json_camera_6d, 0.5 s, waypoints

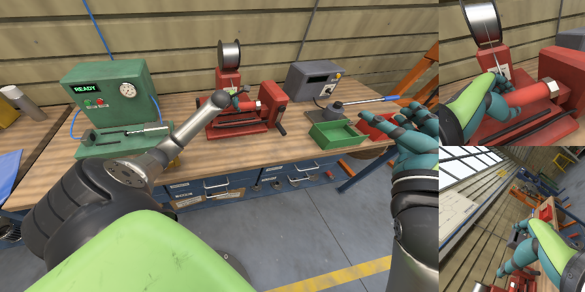R 339 -67 299, -21 -82 53, 98 -15 16, 96, tips 15 -12 123, 21 106 124, 4 106 125, -13 107 122, -28 104 102. L 95 -204 768, 47 35 81, 14 88 -45, 35, tips 15 -21 124, 21 -71 126, 4 -70 125, -12 -68 122, -28 -68 109. Camera 1449, 0 -66 -75
{"right": {"position": [0.339, -0.067, 0.299], "rotation": [0.048, -0.550, -0.834, 0.976, -0.153, 0.157], "gripper": 0.096, "thumb": [0.015, -0.012, 0.123], "index": [0.021, 0.106, 0.124], "middle": [0.004, 0.106, 0.125], "ring": [-0.013, 0.107, 0.122], "little": [-0.028, 0.104, 0.102]}, "left": {"position": [0.095, -0.204, 0.768], "rotation": [0.872, -0.325, -0.367, 0.137, 0.881, -0.454], "gripper": 0.035, "thumb": [0.015, -0.021, 0.124], "index": [0.021, -0.071, 0.126], "middle": [0.004, -0.070, 0.125], "ring": [-0.012, -0.068, 0.122], "little": [-0.028, -0.068, 0.109]}}

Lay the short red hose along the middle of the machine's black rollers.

{"right": {"position": [0.339, -0.067, 0.299], "rotation": [0.048, -0.550, -0.834, 0.976, -0.153, 0.157], "gripper": 0.096, "thumb": [0.015, -0.012, 0.123], "index": [0.021, 0.106, 0.124], "middle": [0.004, 0.106, 0.125], "ring": [-0.013, 0.107, 0.122], "little": [-0.028, 0.104, 0.102]}, "left": {"position": [0.094, -0.179, 0.795], "rotation": [0.872, -0.326, -0.366, 0.137, 0.879, -0.456], "gripper": 0.020, "thumb": [0.017, -0.061, 0.108], "index": [0.020, -0.048, 0.118], "middle": [0.004, -0.059, 0.121], "ring": [-0.012, -0.063, 0.120], "little": [-0.028, -0.068, 0.109]}}
